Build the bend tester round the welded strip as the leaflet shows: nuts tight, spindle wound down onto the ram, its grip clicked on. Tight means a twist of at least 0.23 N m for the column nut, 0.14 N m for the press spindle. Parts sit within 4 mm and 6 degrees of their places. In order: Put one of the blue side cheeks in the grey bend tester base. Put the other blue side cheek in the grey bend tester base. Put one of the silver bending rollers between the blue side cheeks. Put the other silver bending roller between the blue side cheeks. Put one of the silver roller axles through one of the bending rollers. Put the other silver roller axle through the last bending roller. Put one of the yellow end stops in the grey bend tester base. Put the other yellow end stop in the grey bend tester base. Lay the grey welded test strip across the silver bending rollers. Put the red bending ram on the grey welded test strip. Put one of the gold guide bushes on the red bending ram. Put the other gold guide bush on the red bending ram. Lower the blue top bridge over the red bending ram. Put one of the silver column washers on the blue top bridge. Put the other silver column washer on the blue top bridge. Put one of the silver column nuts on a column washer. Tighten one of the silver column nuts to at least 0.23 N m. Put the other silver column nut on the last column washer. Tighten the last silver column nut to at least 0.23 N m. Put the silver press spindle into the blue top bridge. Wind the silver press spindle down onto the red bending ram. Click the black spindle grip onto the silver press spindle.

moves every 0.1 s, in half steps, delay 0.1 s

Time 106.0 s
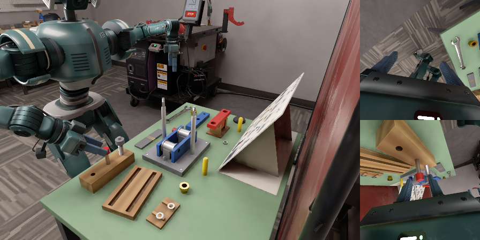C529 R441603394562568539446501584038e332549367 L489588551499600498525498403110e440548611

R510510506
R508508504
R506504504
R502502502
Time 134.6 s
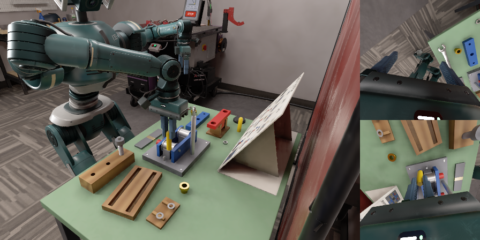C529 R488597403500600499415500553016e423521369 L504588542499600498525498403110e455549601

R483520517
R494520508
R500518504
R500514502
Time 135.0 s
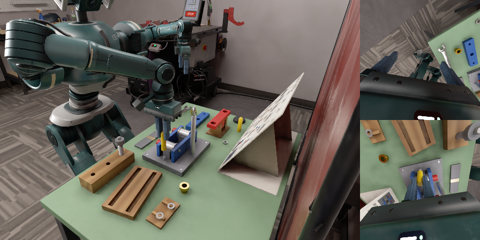C529 R486602406499600499415500553016e423522368 L504588542499600498525498403110e455549601

R500508500
hold
hold
R500500500
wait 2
R500502500
R500506500
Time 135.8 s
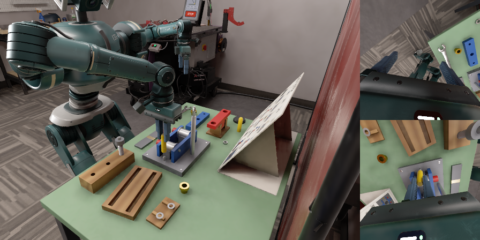C529 R486603406499600499415500553016e424523368 L504588542499600498525498403110e455549601

R500510500
R500510500
R500512500
R500516502
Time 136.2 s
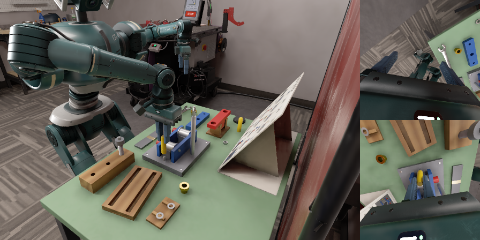C529 R486605406499600499415500553016e424524368 L504588542499600498525498403110e455549601

R500516502
R500514502
R500512500
R500510500
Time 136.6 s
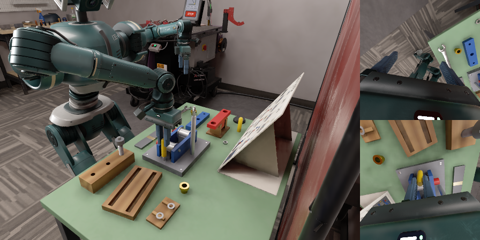C529 R486608406499600499415500553016e425526368 L504588542499600498525498403110e455549601

R500508500
R500506500
R500504500
hold
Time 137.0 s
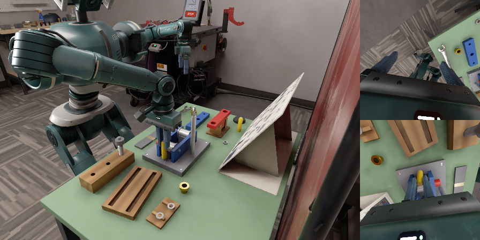C529 R486610406499600499415500553016e425527368 L504588542499600498525498403110e455549601

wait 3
R500500500
R500502500
R500504500
R500506500
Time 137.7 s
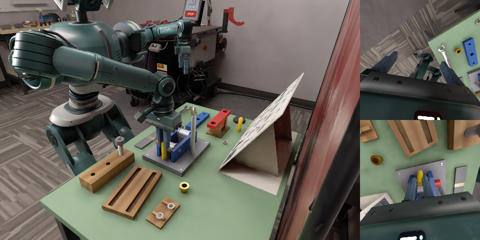C529 R486611406499600499415500553016e425527368 L504588542499600498525498403110e455549601

R500508500
R500508500
R500508500
R500506500
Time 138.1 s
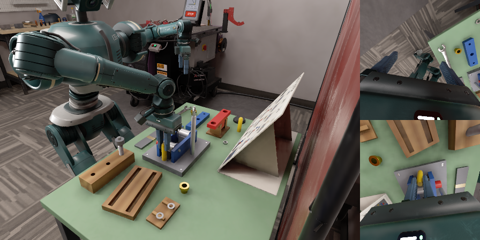C529 R486612406499600499415500553016e426528368 L504588542499600498525498403110e455549601

R500506500
R500508500
hold
R500510500
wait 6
R500512500
hold
R500514500
R500516500
hold
R500518498
hold
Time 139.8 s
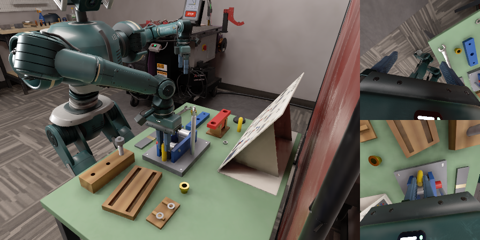C529 R486612406499600499415500553016e426528368 L503588542499600498525498403110e455549601

R498520500
hold
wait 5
R500512500
R498504500
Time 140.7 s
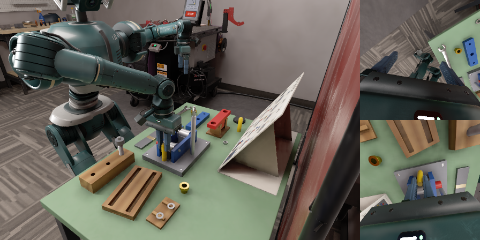C529 R486612406499600499415500553016e426528368 L503588542499600498525498403110e455549601

R498500500
R498498500
hold
R500498500
R500498500
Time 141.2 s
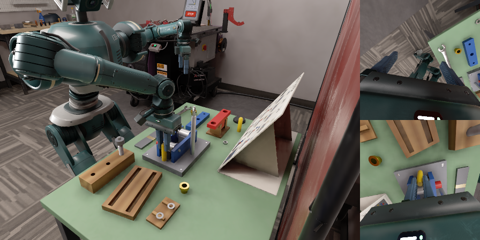C529 R486612406500600499415500553016e426528368 L504588542499600498525498403110e455549601

hold
hold
R500498500
R500496500
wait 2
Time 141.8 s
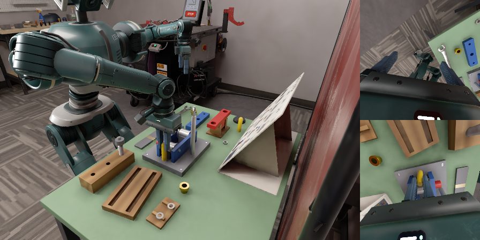C529 R486612406499600499415500553016e426528368 L504588542499600498525498403110e455549601

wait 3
R500506500
R500512500
R500514500
R500516500
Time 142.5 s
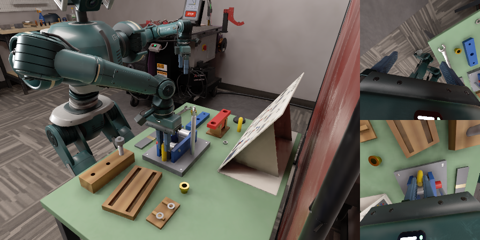C529 R486612406499600499415500553016e426528368 L504588542499600498525498403110e455549601

R500518500
R500520500
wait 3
R500514500
R500508500e502496502
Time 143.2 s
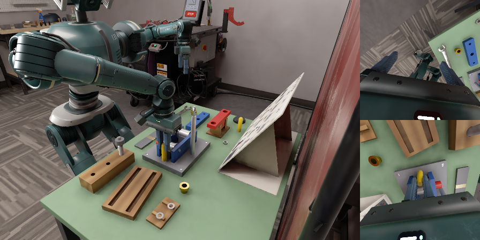C529 R486612406499600499415500553016e426528368 L503588542499600498525498403110e455549601

R500504500
R500502500500500500515
R500502500500500500506
hold
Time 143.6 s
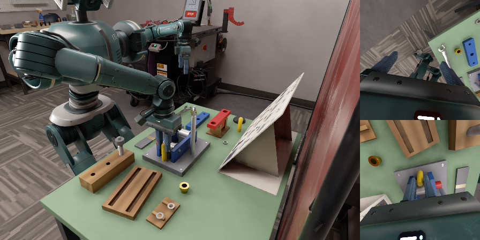C529 R486613406499600499415500553028e426527369 L504588542499600498525499403110e455548601

hold
hold
hold
R500494500 L506502490500498500500
R500486500 L515504479500494500494
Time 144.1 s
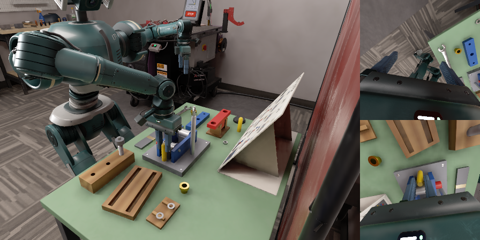C529 R486612406499600499415500553022e426527369 L504588541499600498526498403110e456548601

R500478500 L522506465500490500500
R500472500 L528508455500488500494
R498470502 L536510444500486500500
R496468504502500500504 L543510436500484500494
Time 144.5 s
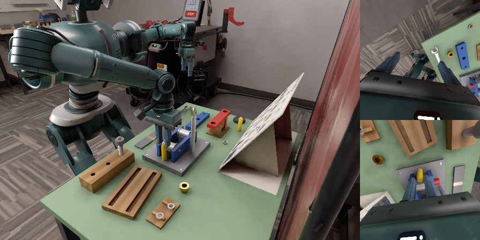C529 R486606406499600499415500553022e425524368 L511590532499600498535499406099e469546597

R492472508504500498500 L543510434500482500500
R487478513504500496508 L543510434500482500494
R479486519506500496500 L543510434500484498500
R475492525510500496505 L543510434498484498495
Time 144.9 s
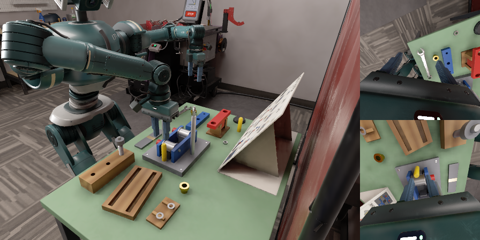C529 R483601409502600502415500553030e421522367 L521592517499600499547499412087e487546587

R473498527512500493500 L541510436498482500500
R471498527510500494505 L543512436500482500494
R471498527510500494500 L543510436500484498500
R473500529512500493505e478498491 L543510436500484498495
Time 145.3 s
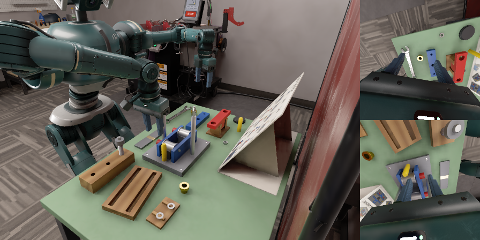C529 R477600415507599510415501553040e415522363 L531594503499600498558499419076e501547575

R475504531512500493500e488496499 L543510436500482498500e545498440
R477508531510502496503 L543510436500482500494
R479510531510500494500 L543510436498484500500
R481514531510500494503 L543512436498484498495
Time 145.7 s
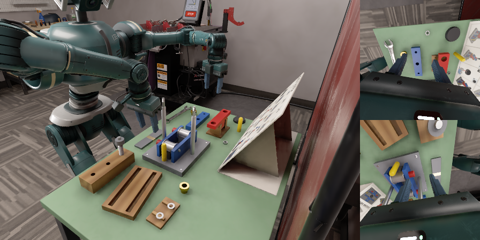C529 R472602422512598518415501553048e412522362 L541597489499600498569499427065e510547561

R485518533510502494500 L545512436500482498500
R489520533510502494503 L545516438500484500497
R489520533510500496500 L545520440500486498500
R490520535510500496503 L545522442500484498497
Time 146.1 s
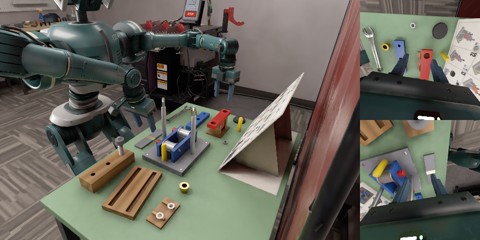C529 R469606429516595525416500554054e413525361 L551600475500600499577499437057e517549545

R490522535510502494500 L548524444500484498500
R491520532510502494500 L550526448498486498500
R491516528508500494500 L544524456498490500500
R493514522506500496503 L534518464500492500497
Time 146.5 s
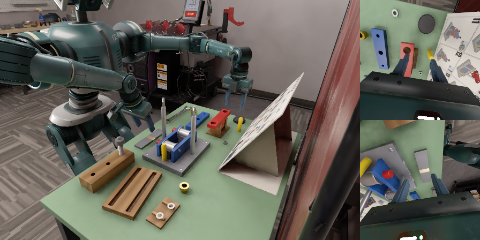C529 R467610436521593531416501555057e415529361 L562606464500600498584499445054e519551529

R495512516506502498500 L525514475500492498500
R497508512504502498500 L517510483
R498504508502500498500 L512506489500498498500
R498502504 L506504494
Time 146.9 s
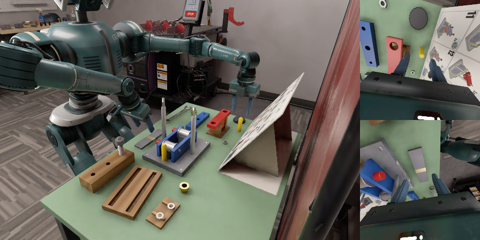C529 R466612439523591533417501555060e416531361 L566608460501600498586499449051e519552522

L504502498
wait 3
L500500500
L500502500500500500496
L500506500
